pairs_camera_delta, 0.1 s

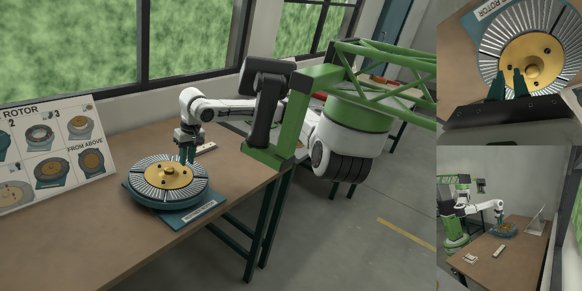R -111 52 1064, -15 85 50, -84 16 -52, 21. Base. Camera 700, 13 -86 -49

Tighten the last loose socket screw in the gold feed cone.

position x=+10 y=-23 z=-19 rotation rx=+2.3 ry=-1.0 rz=+2.4 grip=+40 | base forward=+0 left=+0 turn_left=+0.0
